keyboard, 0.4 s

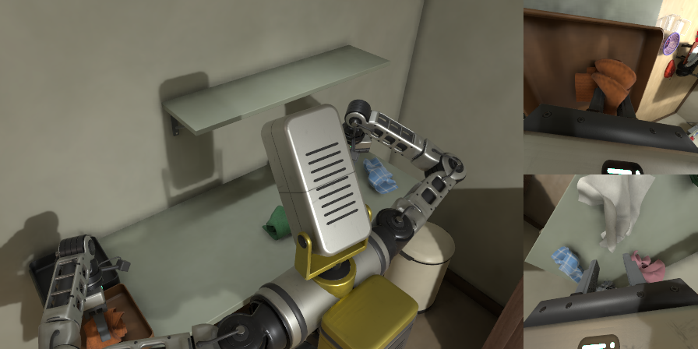R 251 760 1060, -3 97 24, -99 0 -13, 44. L -362 879 564, 19 91 -37, 42 -42 -80, 19. Base. Camera 917, 0 60 80, 100 0 0

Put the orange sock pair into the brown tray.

L> a2 f1 w3 k3 l1 x1
